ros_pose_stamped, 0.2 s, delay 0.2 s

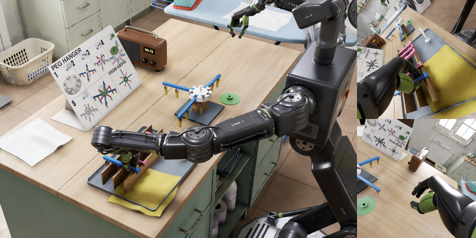R 486 -378 221, 0 26 -97, 99 12 3, 15, tips 15 31 125, 24 62 125, 6 62 125, -10 41 66, -21 39 59. L 500 456 78, 0 0 -100, 0 100 0, 6, tips 15 -36 124, 24 -57 125, 7 -58 125, -10 -40 60, -21 -40 54. Base. Camera -228 1393 1162, 40 -69 -60, -87 -50 0
right_pose: {position: {x: 0.4861, y: -0.3779, z: 0.2210}, orientation: {x: -0.656, y: -0.744, z: -0.098, w: 0.086}}
right_gripper: {position: 0.0154}
right_thumb: {thumb_x: 0.0150, thumb_y: 0.0314, thumb_z: 0.1246}
right_index: {index_x: 0.0237, index_y: 0.0617, index_z: 0.1254}
right_middle: {middle_x: 0.0062, middle_y: 0.0620, middle_z: 0.1250}
right_ring: {ring_x: -0.0095, ring_y: 0.0406, ring_z: 0.0660}
right_little: {little_x: -0.0214, little_y: 0.0390, little_z: 0.0594}
left_pose: {position: {x: 0.5002, y: 0.4563, z: 0.0776}, orientation: {x: 0.002, y: -1.000, z: 0.000, w: 0.001}}
left_gripper: {position: 0.0061}
left_thumb: {thumb_x: 0.0153, thumb_y: -0.0363, thumb_z: 0.1238}
left_index: {index_x: 0.0235, index_y: -0.0572, index_z: 0.1253}
left_middle: {middle_x: 0.0075, middle_y: -0.0578, middle_z: 0.1251}
left_ring: {ring_x: -0.0098, ring_y: -0.0402, ring_z: 0.0600}
left_little: {little_x: -0.0210, little_y: -0.0395, little_z: 0.0544}
base: {forward: 0.0000, left: 0.0000, turn_left: 0.000}

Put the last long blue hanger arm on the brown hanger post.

right_gripper: {position: 0.0156}
right_index: {index_x: 0.0237, index_y: 0.0619, index_z: 0.1254}
right_middle: {middle_x: 0.0062, middle_y: 0.0622, middle_z: 0.1251}
right_ring: {ring_x: -0.0095, ring_y: 0.0407, ring_z: 0.0662}
right_little: {little_x: -0.0213, little_y: 0.0390, little_z: 0.0591}
left_pose: {position: {x: 0.5000, y: 0.4560, z: 0.0777}, orientation: {x: 0.002, y: -1.000, z: 0.000, w: 0.001}}
left_gripper: {position: 0.0074}
left_thumb: {thumb_x: 0.0154, thumb_y: -0.0342, thumb_z: 0.1239}
left_index: {index_x: 0.0236, index_y: -0.0593, index_z: 0.1254}
left_middle: {middle_x: 0.0075, middle_y: -0.0599, middle_z: 0.1251}
left_ring: {ring_x: -0.0097, ring_y: -0.0404, ring_z: 0.0600}
left_little: {little_x: -0.0212, little_y: -0.0400, little_z: 0.0544}
base: {forward: 0.0000, left: 0.0001, turn_left: 0.000}
